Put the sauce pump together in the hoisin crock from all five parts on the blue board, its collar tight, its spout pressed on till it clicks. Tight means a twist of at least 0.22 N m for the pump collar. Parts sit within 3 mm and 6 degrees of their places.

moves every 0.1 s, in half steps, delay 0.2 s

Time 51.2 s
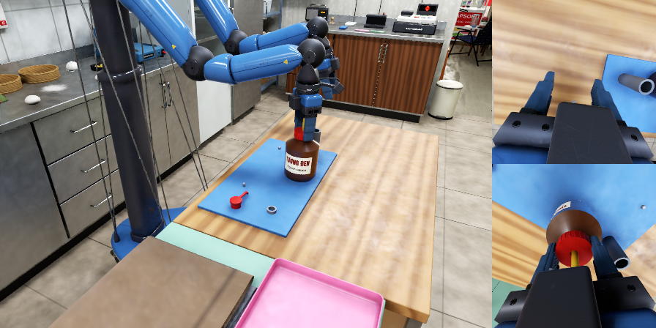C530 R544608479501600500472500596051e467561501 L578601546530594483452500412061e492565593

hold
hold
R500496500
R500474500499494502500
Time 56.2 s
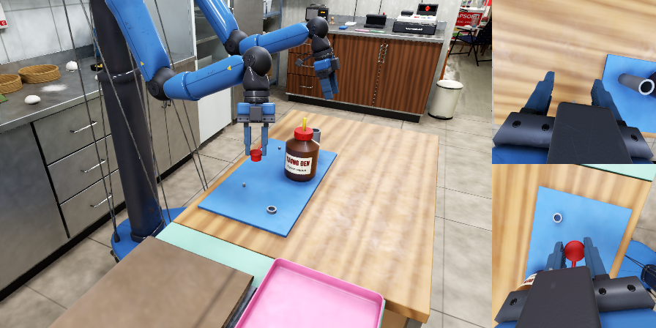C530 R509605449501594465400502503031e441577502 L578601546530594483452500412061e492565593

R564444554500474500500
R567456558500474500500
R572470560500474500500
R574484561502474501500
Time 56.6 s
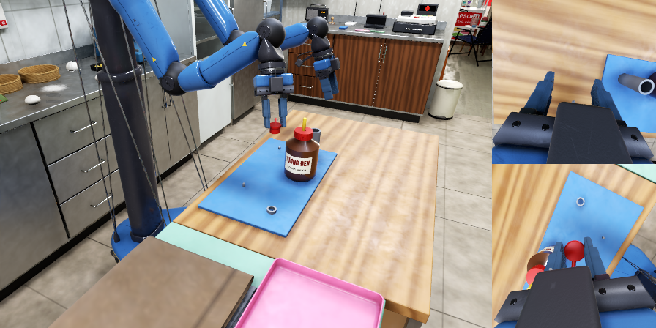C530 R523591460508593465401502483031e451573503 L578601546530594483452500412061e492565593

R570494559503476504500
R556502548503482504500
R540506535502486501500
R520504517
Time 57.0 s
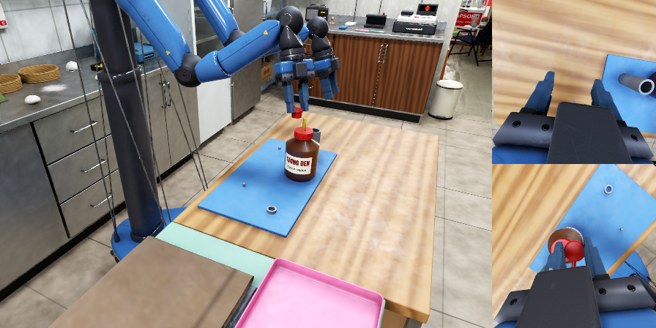C530 R540586474513594468407500463031e463566507 L578601546530594483452500412061e492565593

hold
hold
hold
hold
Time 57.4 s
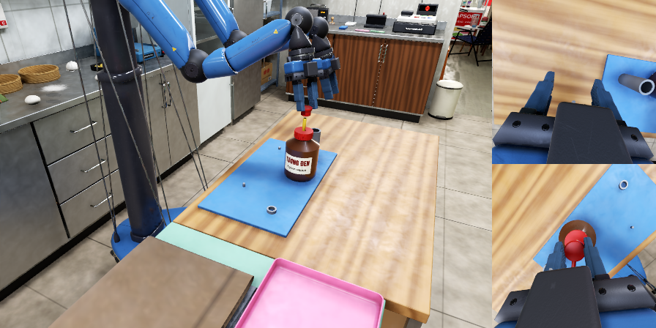C530 R544587478514594469409500459031e464565508 L578601546530594483452500412061e492565593

R500510500
R500520500
R500522500
R497520501
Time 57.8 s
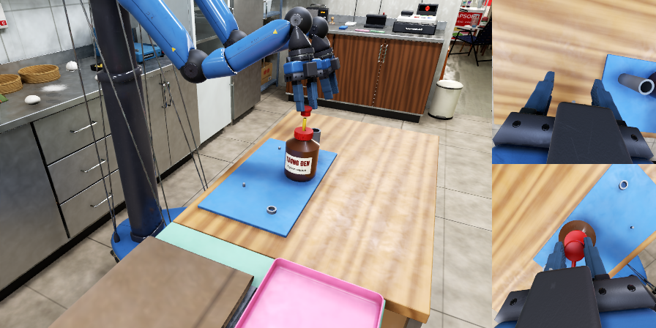C530 R544589478514594469409500459031e463565508 L578601546530594483452500412061e492565593

R497518501
R500516500
R500510500
hold
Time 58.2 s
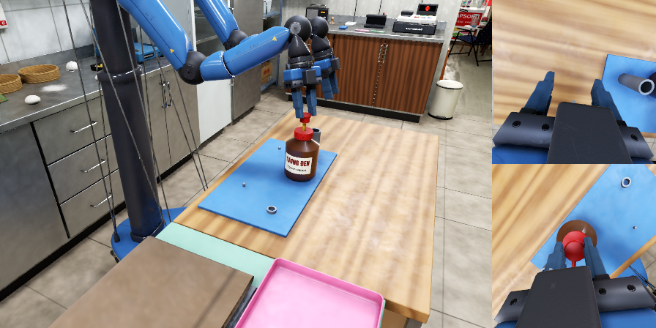C530 R544593478514594469409500459031e462566508 L578601546530594483452500412061e492565593

hold
hold
R500502500
R500496500
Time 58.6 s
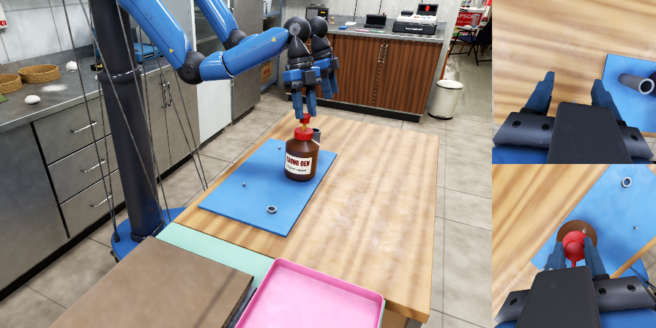C530 R544593478515594469409501459031e462566508 L578600547530594483452500412061e492565593

R500490500
R500484500
hold
hold
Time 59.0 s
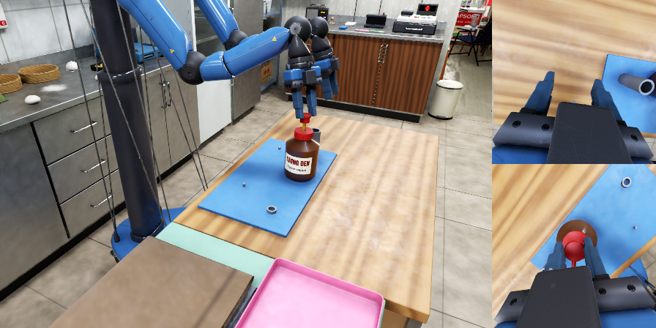C530 R544592478514594469409500459031e462566508 L578601546530594483452500412061e492565593

hold
R500502500
R500510500500500500529
hold
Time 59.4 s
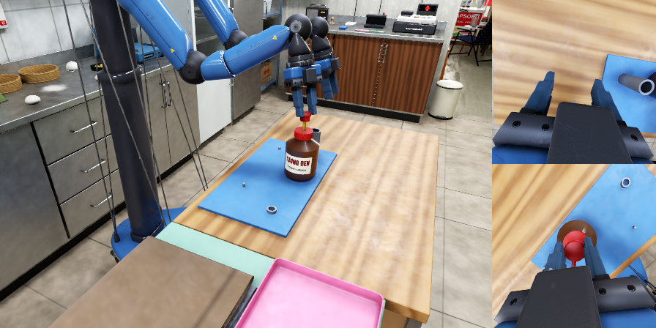C530 R544592478514594469409500459031e463566508 L578601546530594483452500412061e492565593

hold
hold
hold
hold
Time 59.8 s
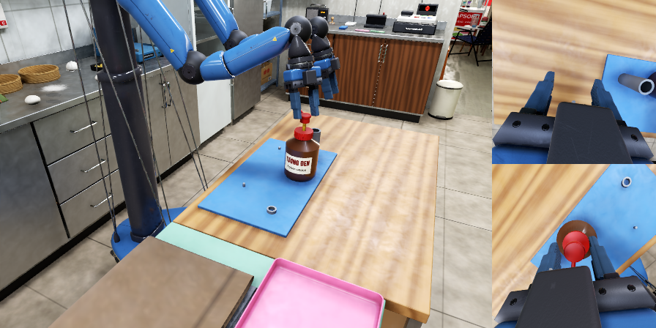C530 R544593478514594469409500459054e462566508 L578601546530594483452500412061e492565593

R498496499
R496478498498500499500
R491458491497500496500
R476450469497500494500
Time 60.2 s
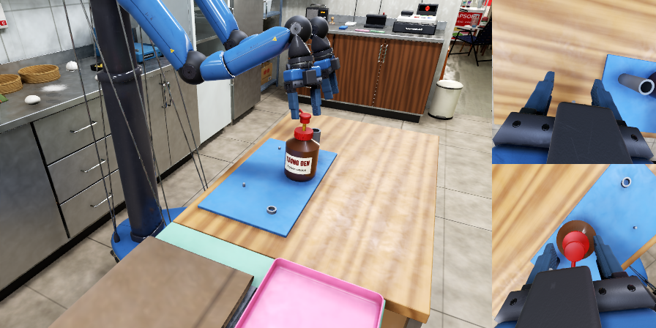C530 R544592478514594469409500459060e462566508 L578601546530594483452500412061e492565593

R455450445497500494510
R444456435497500492500
R446462435496500491500
R457470448
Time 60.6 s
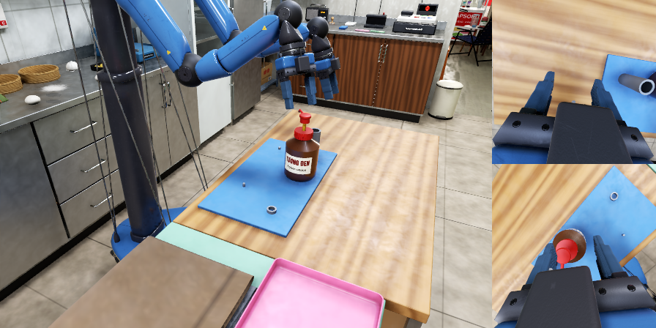C530 R537581469519592467409504459060e460567505 L578601547530594483452500412061e492565593

R469480464497500496500
R487490482
hold
R500500500
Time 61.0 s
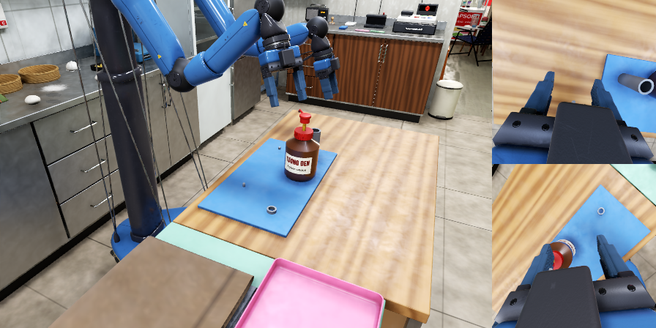C530 R528576459523591465409507459070e455570501 L578601546530594483452500412061e492565593

hold
hold
hold
hold
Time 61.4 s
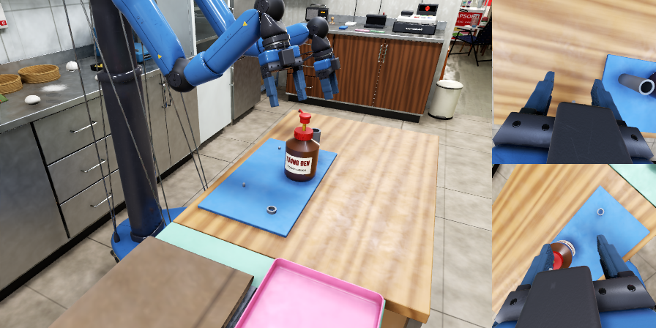C530 R529576459523591465409507459070e455570501 L578601546530594483452500412061e492565593

hold
hold
hold
hold
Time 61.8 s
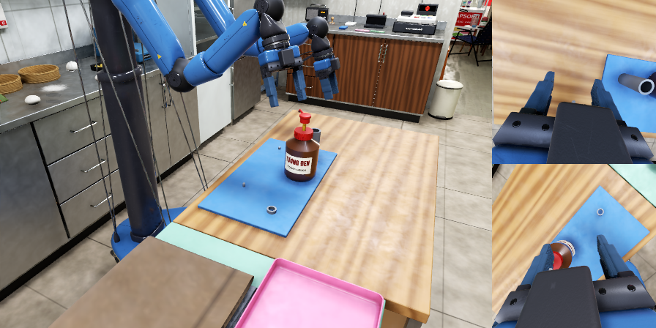C530 R529576459523591465409507459070e455570501 L578601546530594483452500412061e492565593

hold
hold
hold
hold
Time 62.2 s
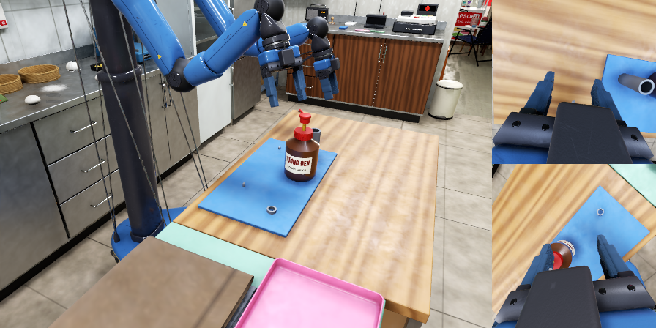C530 R529576459523591465409507459070e455570501 L578601546530594483452500412061e492565593

done
